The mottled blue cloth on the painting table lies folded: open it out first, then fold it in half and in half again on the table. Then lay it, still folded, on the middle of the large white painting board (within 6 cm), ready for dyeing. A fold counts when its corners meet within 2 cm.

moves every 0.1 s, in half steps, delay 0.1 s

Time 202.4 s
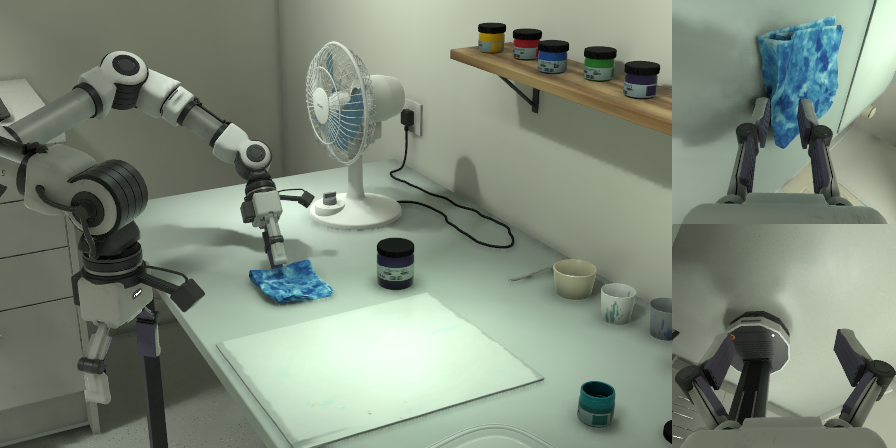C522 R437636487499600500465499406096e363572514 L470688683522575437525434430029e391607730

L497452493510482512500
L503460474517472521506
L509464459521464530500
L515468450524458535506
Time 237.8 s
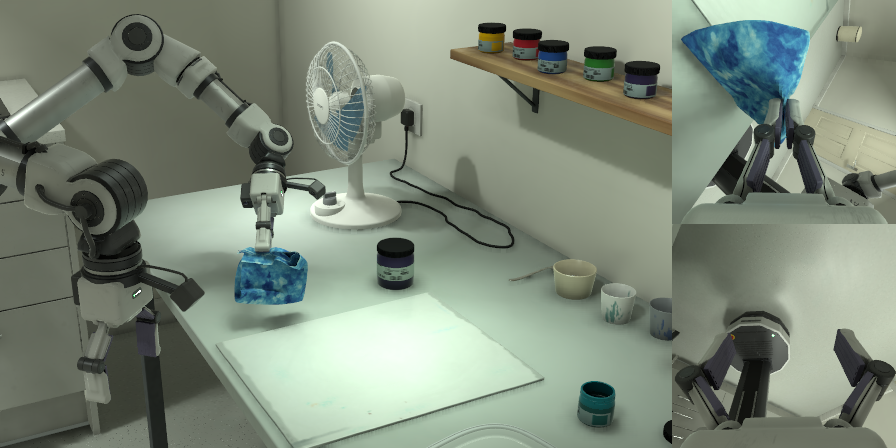C522 R437636487499600500465499406096e363571515 L466661638493559420489420442003e407583699

L451496489504536499500
L451496489504536499500
L451496489506534499500
L451496489506534499500
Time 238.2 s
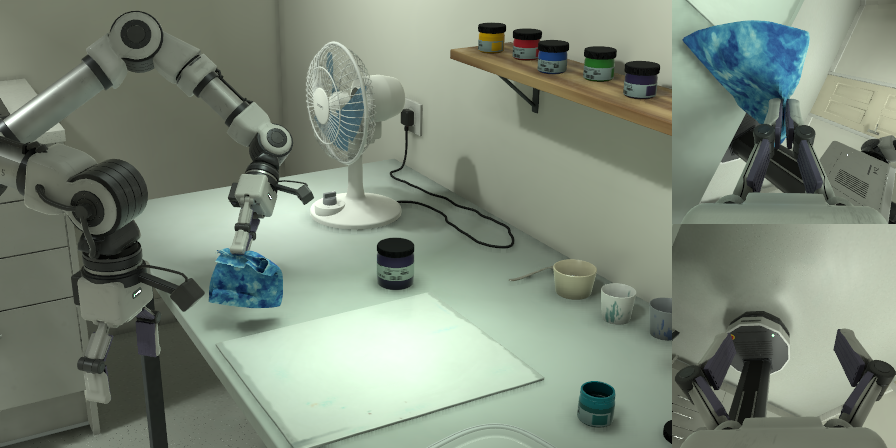C522 R437636487499600500465499406096e363571515 L456661636474562426473422443003e408581694

L449496491504536499500
L451498491504536499500
L453498492506534499500
L453496490506534499500
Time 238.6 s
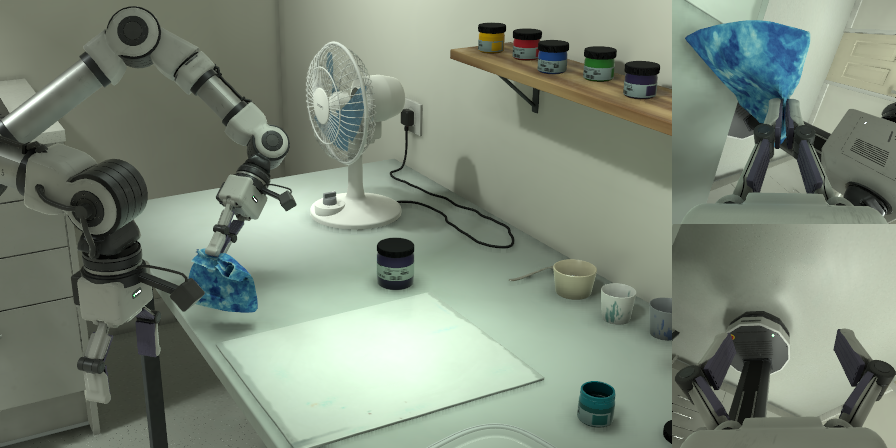C522 R437636487499600499465499406096e363571515 L446661634458565437458425449003e409577688

L451496489504534499500
L451496491504534499500
L453496492507534497500
L453498492507534497500
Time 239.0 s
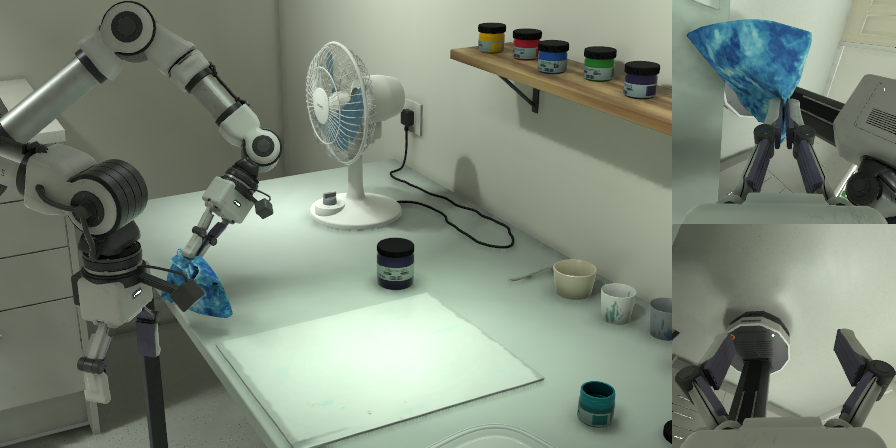C522 R437636487499600500465499406096e363571515 L436661632444568452446427458003e409573680

L453500492504532499500
L454506494504526499500
L456514494502518500500
L464526496502510500500
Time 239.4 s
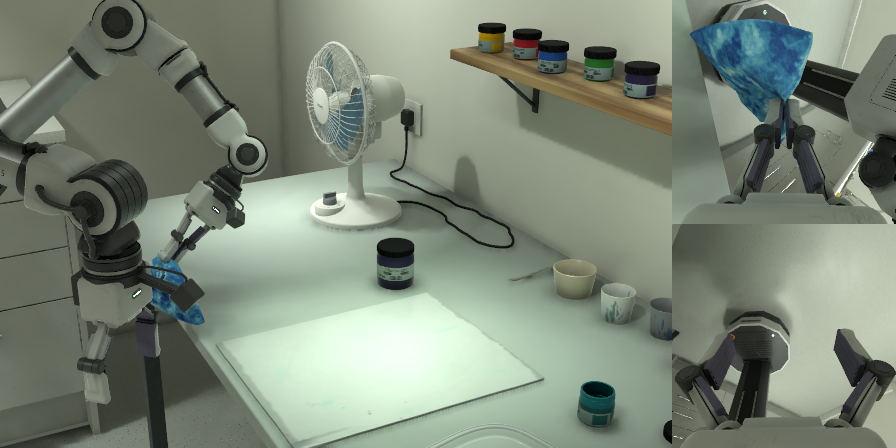C522 R437636487499600500465499406096e363571515 L426662631437571468437429468003e408569671

L472534497
L484542499
L493546503
L505542505
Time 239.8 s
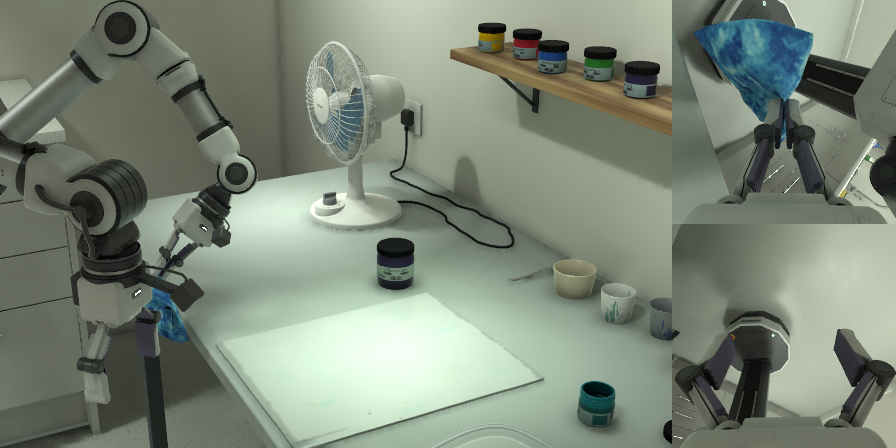C522 R437636487499600500465499406096e363571515 L422669630436570470436429470003e409571668

L515532509
L526520513
L535510518
L543504522
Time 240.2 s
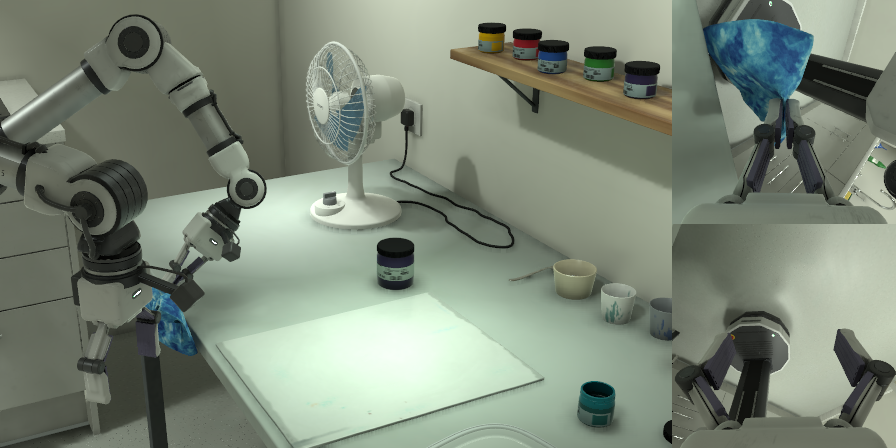C522 R437636487500600500465499406096e363571515 L426677633436570470437429470003e414577668

L545502522
L547502522
L547500522
L547500522500500498500
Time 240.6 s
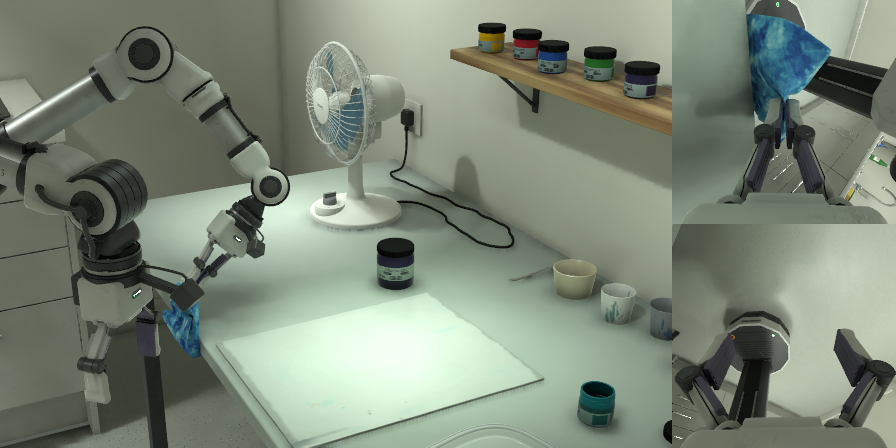C522 R437636487500600500465499406096e363571515 L437677638436570470437429470003e417582670

L547500522501500496500
L549502523503500494500
L551502523503500494500
L549502523503500494500
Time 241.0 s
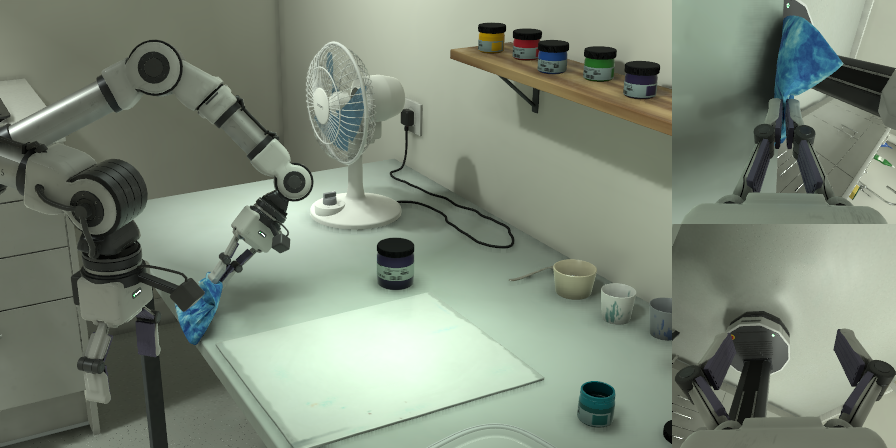C522 R437636487500600500465499406096e363571515 L446678642437572470435430469003e420588670

L548504525503500492500
L550506525506500487500
L551510523509500481500
L549512523510500479500
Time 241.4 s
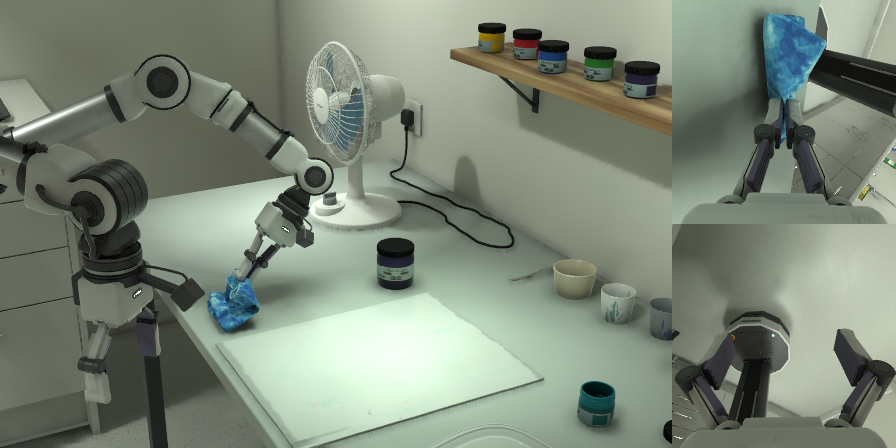C522 R437636487500600500465499406096e363571515 L459679648443577473431436467003e423594670

L545510520510500479500
L528506513507500485500
hold
hold
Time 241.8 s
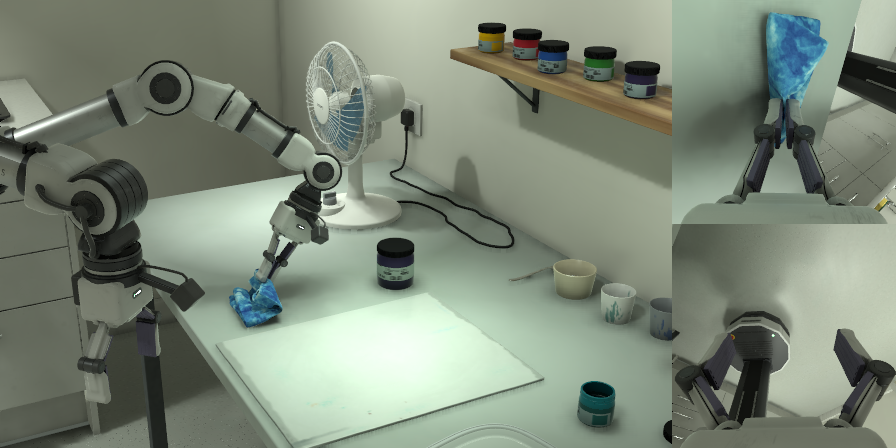C522 R437636487499600500465499406096e363571515 L467681652452584477424446463003e424596669

hold
hold
hold
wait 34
L515506507506500489500
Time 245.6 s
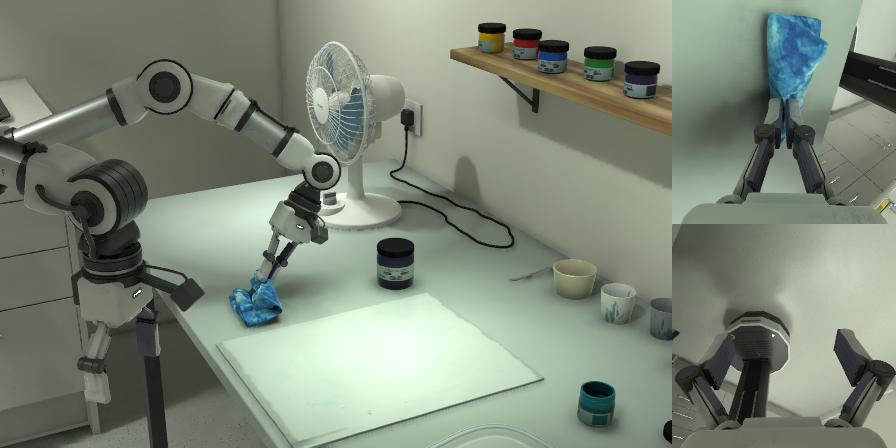C522 R437636487499600500465499406096e363571515 L467681652452585477424447463003e424596669

L530514513510500475500
L536516516513500470500
L534514516513500470500
L530514513515500470500
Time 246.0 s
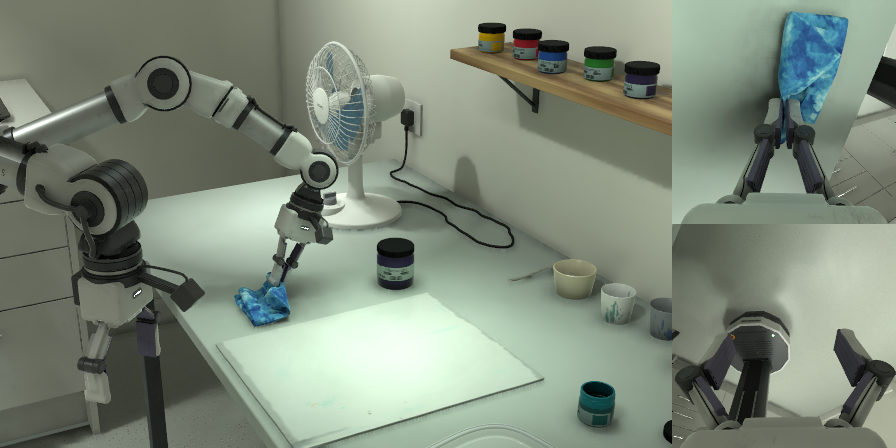C522 R437636487499600500465499406096e363571515 L474685655466593484416463460003e424594670

L524516512515500470500
L522514512513500470500
L519510509513500472511
L511504506509500481500
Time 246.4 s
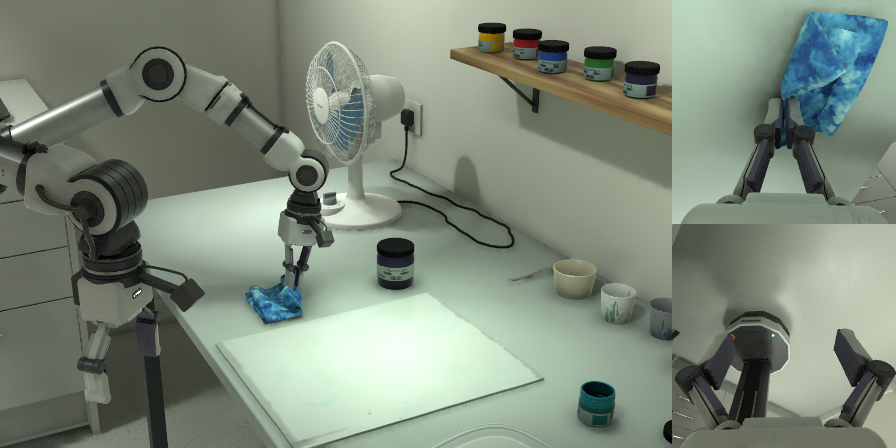C522 R437636487499600500465499406096e363571515 L479689658486599493411485457005e422591670

L506500503503500492518
L504498503500500498500
L502498500500500500519
L502498500
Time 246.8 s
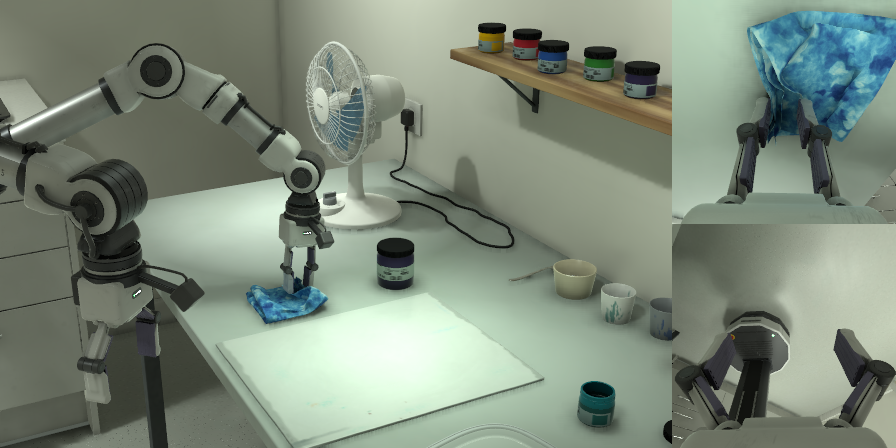C522 R437636487499600500465499406096e363571515 L481689659492600496410491457031e421589670

L502498500500500498513
L500496502
L500496502
hold
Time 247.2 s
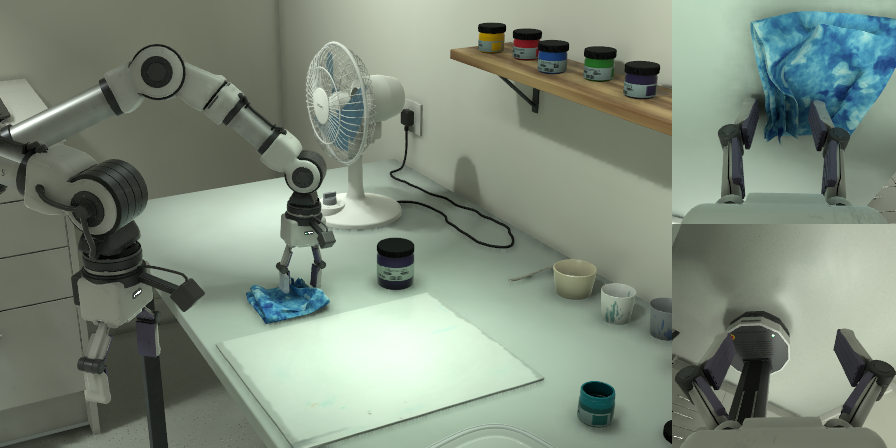C522 R437636487499600500465499406096e363571515 L482689659492600496410491457052e421590670

hold
hold
L498484500
L498472500
L496466499
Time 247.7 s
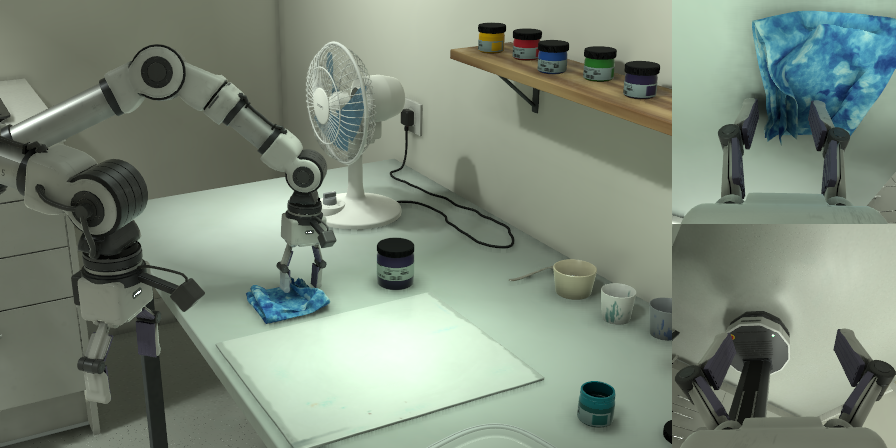C522 R437636487499600500465499406096e363571515 L482689659492600496410491457052e421589671

L494470499500500500483
L487480496503500496500
L479492492505500493465
L473498491505500493500
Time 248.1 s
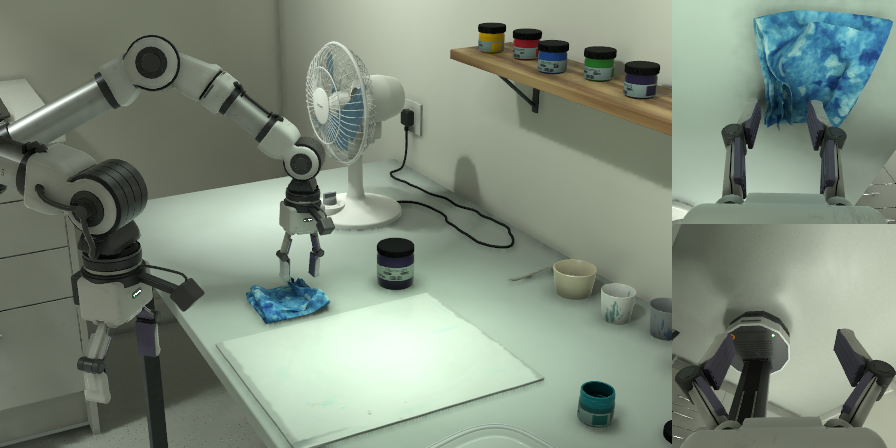C522 R437636487499600500465499406096e363571515 L481683659494600497410493457039e419585671

L471498493505500493483
L473498493504500490500
L475500494504500490500
L483512495
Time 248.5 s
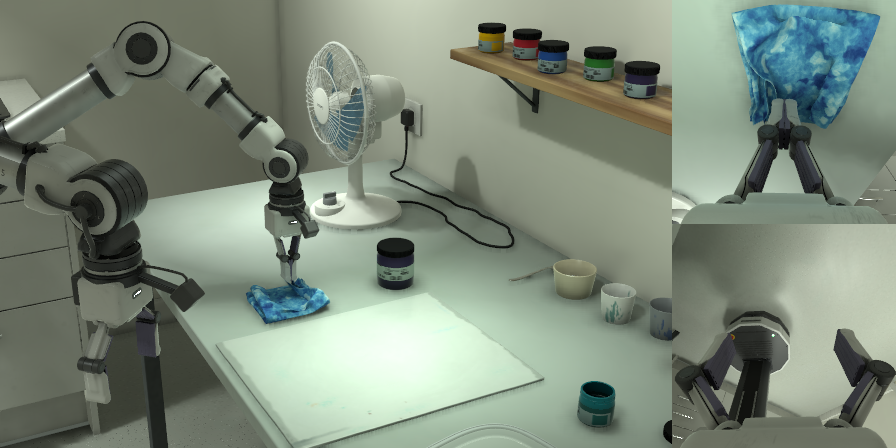C522 R437636487499600500465499406096e363571515 L476683657500600500410500457000e415580672

L492526497
L496534499
L498532500
L498518500
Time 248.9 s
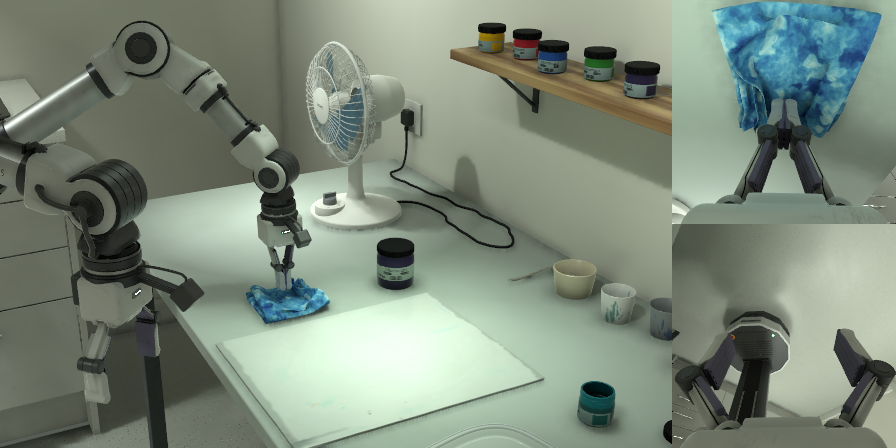C522 R437636487499600500465499406096e363571515 L474688657502600501410502457000e416581672

L498504500
hold
hold
hold
